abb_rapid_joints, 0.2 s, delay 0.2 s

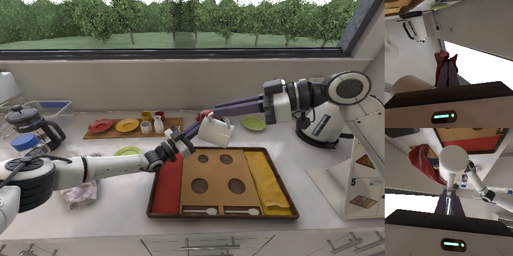R joints 45 45 -22 111 94 -66 156, 515 -100 298, 37 84 -40, -92 40 0, 14. L joints 70 17 -110 65 -102 -48 2, 633 -91 182, 52 -80 29, 83 55 2, 2. Torso joints 399. Base. Head -3 39. Camera 156 -5 529, 78 -4 -63, -5 -100 0
T_ROB_R: MoveAbsJ [44.6,45.1,-22.2,110.9,94.5,-66.2,156.4], vmax, fine, tool0;
T_ROB_R: g_MoveTo 13.6;
T_ROB_L: MoveAbsJ [70.0,16.7,-109.8,65.1,-101.8,-47.7,2.2], vmax, fine, tool0;
T_ROB_L: g_MoveTo 2.1;
Set_torso [398.5];
Set_base [0.0,0.0,0.0];
Set_head [-3.0,39.0];

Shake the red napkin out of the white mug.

T_ROB_R: MoveAbsJ [44.5,45.1,-22.1,110.7,96.0,-66.9,156.1], vmax, fine, tool0;
T_ROB_R: g_MoveTo 0.2;
T_ROB_L: MoveAbsJ [70.7,16.5,-109.2,64.6,-101.2,-46.8,2.7], vmax, fine, tool0;
T_ROB_L: g_MoveTo 0.0;
Set_base [0.1,-0.1,0.0];
